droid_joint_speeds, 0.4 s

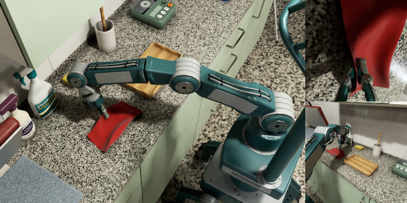R joints -24 59 45 11 99 -65, 563 288 935, -42 1 -91, -91 2 42, 2. Base. Camera 42 800 2045, 30 -49 -82, -86 -52 0

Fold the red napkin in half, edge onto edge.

[0.00, 0.00, 0.00, 0.00, 0.00, 0.00, 1.00, 0.000, 0.000, 0.000]
